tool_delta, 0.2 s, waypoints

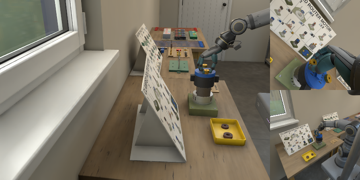R 309 371 1041, 0 100 -1, -99 1 13, 17, tips 13 25 104, 18 55 105, 3 55 105. Base. Camera 575, 0 40 91, 100 1 0

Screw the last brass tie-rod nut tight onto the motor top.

R500502499499500611486t502517494i498487496m500492497 B500500500
